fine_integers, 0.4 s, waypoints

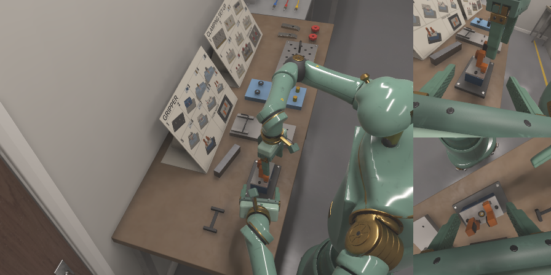R 366 -48 165, -8 4 -100, 26 97 1, 80. L 378 67 163, 17 -91 -38, -98 -18 0, 90. Base. Camera 244 732 1219, 27 -59 -76, -94 -33 -7
36554,-4805,16500,-3996,-30278,-385,7992,37776,6730,16307,16475,-13734,11097,8978,0,0,0

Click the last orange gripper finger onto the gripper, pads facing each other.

32453,-5027,18453,-10486,-25906,-2082,7992,37774,6714,16331,16460,-13811,11010,8978,9,-30,-3
